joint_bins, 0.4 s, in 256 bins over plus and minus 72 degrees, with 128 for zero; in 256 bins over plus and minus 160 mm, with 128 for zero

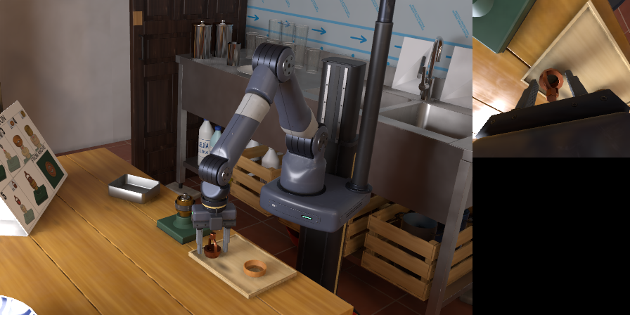R joints 1 46 85 1 49 -48, 535 -7 30, 0 1 -100, -72 69 1, 57. Torso joints 463. Camera 1556 733 786, -77 -52 -36, -57 82 6

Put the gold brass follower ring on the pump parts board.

128 125 128 127 130 131 149 128
